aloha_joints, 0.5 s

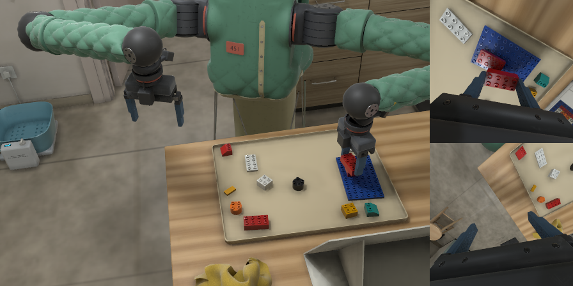R joints 113 36 -86 99 -69 103 -114, 728 -103 264, 0 0 -100, 0 100 0, 110. L joints 107 72 -95 124 100 -96 -6, 609 379 73, 1 0 -100, 85 53 0, 63. Torso joints 479. Camera 1605 334 1067, -69 -23 -68, -25 97 -8
[1.875, 1.257, -1.665, 2.159, 1.747, -1.670, -0.105, 0.57, 1.968, 0.634, -1.504, 1.736, -1.204, 1.805, -1.986, 1.00, 0.479]

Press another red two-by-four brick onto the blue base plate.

[1.861, 1.372, -1.639, 2.235, 1.745, -1.704, -0.413, 0.54, 1.966, 0.634, -1.505, 1.733, -1.205, 1.805, -1.989, 1.00, 0.479]
